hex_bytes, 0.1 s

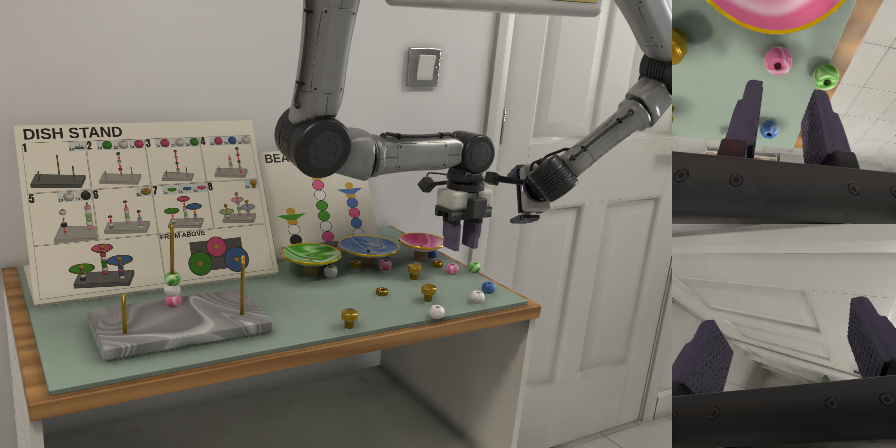R 433 379 1521, -12 47 88, -6 -88 46, 94. L 261 408 1267, 2 100 -4, 88 0 47, 34. Base. Camera 1304, 2 29 96, 100 -5 0

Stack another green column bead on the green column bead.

80080080080080080000080687C81380882F7FBA35800800800
